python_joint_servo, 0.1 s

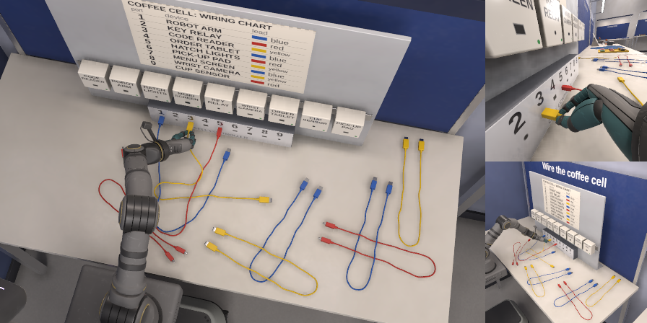R joints 5 45 23 97 78 -58 12, 625 -7 52, 76 -1 -65, -1 -100 0, 0, tips 13 33 104, 15 47 106, 6 37 58. Torso joints 507. Base. Camera -85 -331 1755, 36 8 -93, 21 -98 0
arm.servo_j([0.093, 0.787, 0.409, 1.700, 1.369, -1.017, 0.214])
arm.gripper.move(0.000)
arm.move_thumb(0.013, 0.033, 0.104)
arm.move_index(0.015, 0.047, 0.106)
arm.move_middle(0.006, 0.037, 0.058)
torso.move(0.507)
base.move(0.000, 0.000, 0.000)

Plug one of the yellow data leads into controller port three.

arm.servo_j([0.091, 0.795, 0.408, 1.684, 1.363, -1.013, 0.209])
arm.move_thumb(0.014, 0.047, 0.099)
arm.move_index(0.016, 0.032, 0.099)
arm.move_middle(0.006, 0.037, 0.056)
